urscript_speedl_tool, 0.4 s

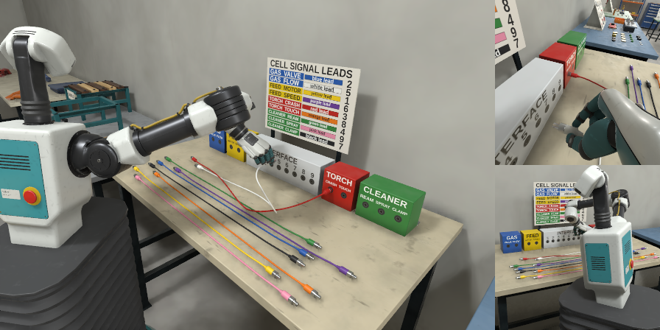R 79 477 1069, 38 87 33, 66 -1 -75, 2, tips 17 35 124, 16 60 125, 7 44 63, -10 43 56, -22 42 51. Base. Camera 587, 0 42 91, 100 -1 0

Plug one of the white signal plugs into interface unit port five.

speedl(in_tool([-0.001, 0.012, 0.006, 0.01, 0.00, 0.01]), a=5)
rq_move(255)
set_thumb([0.000, 0.000, 0.000])
set_index([0.000, 0.000, 0.000])
set_middle([0.000, 0.000, 0.000])
set_ring([0.000, 0.000, 0.000])
set_little([0.000, 0.000, 0.000])
set_base([0.013, 0.036, 0.044])
